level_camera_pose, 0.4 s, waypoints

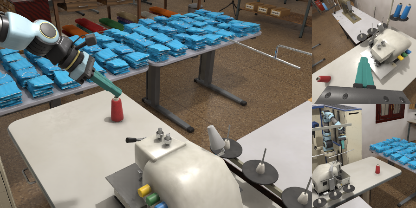R -105 412 757, 72 68 14, -1 21 -98, 0. Camera 766, 1 51 86, 100 -2 0
R474603439572568514499521402000

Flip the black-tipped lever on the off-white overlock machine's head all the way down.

R467611437545588483462501408001
